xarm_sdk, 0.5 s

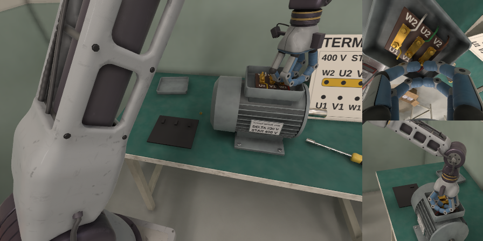R 791 -369 229, -12 -7 -99, 64 -77 -2, 4, tips 18 -11 131, 18 9 130, -18 6 130, -18 -6 129. Base. Camera 275 -214 535, 70 24 -68, 25 -96 -7
arm.set_servo_cartesian([790.8, -369.2, 229.1, -178.7, 7.9, 39.8])
arm.set_gripper_position(29)
arm.move_thumb(17.9, -11.0, 130.7)
arm.move_index(18.4, 9.4, 130.5)
arm.move_middle(-18.4, 6.3, 129.6)
arm.move_ring(-18.4, -6.3, 129.5)
base.move(0.0, 0.0, 0.0)

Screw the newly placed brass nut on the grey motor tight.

arm.set_servo_cartesian([786.8, -363.6, 228.0, -170.2, 8.1, 21.6])
arm.set_gripper_position(1)
arm.move_thumb(17.9, -6.9, 128.5)
arm.move_index(18.4, 3.6, 127.7)
arm.move_middle(-18.4, 3.2, 127.9)
arm.move_ring(-18.4, -3.0, 127.9)
base.move(0.1, 0.0, 0.0)
